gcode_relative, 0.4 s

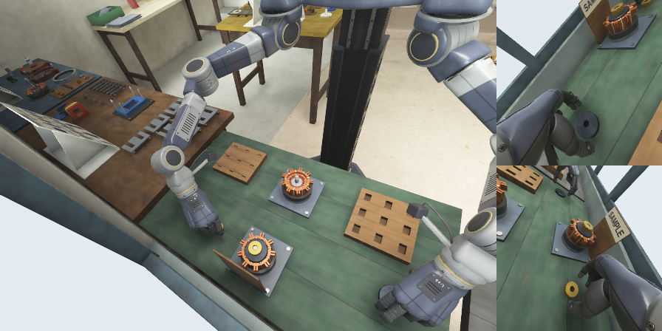R 652 -156 841, 0 0 -100, 43 90 0, 33, tips 15 14 125, 15 79 126, 6 44 74, -10 40 66, -21 39 59. L 590 313 838, 0 0 -100, -91 43 0, 76, tips 15 -2 125, 24 -92 125, 6 -93 125, -10 -40 66, -21 -39 60. Base. Camera 780 165 1441, -46 -45 -77, -53 83 -17

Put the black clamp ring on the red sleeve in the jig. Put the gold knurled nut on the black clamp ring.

T1 G91 G1 X0.4 Y0.7 Z-3.7 A0.0 B0.0 C0.0 S32.7
T2 G91 G1 X1.1 Y0.4 Z-2.8 A0.0 B0.0 C0.0 S76.1
